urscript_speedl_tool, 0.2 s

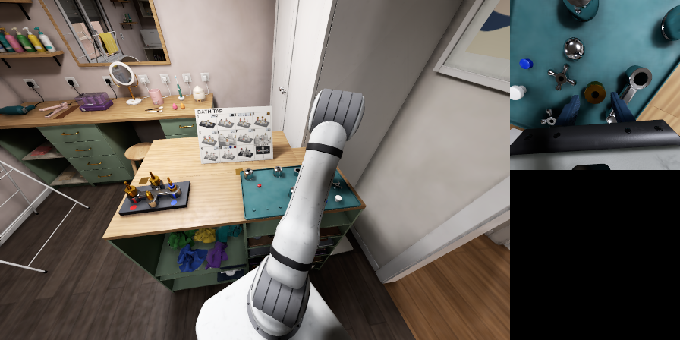R 298 604 627, -1 100 -1, -63 0 78, 53. Base. Head -31 43. Camera 657, 0 68 74, 100 0 0

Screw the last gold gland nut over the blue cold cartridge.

speedl(in_tool([0.002, 0.002, 0.069, 0.00, 0.00, 0.00]), a=5)
rq_move(131)
set_base([0.000, 0.000, 0.00])
set_head([0.00, 0.00])
